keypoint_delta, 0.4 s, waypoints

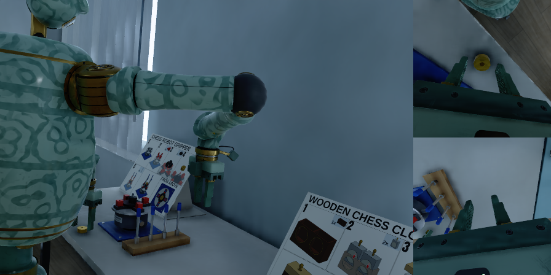R 20 338 1154, 0 100 0, 60 0 -80, 36. L -358 500 1306, 0 100 0, -92 0 39, 54. Base. Camera 528, 1 13 99, 100 -10 0

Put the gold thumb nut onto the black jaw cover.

R500500500 L499507500501501500501501500
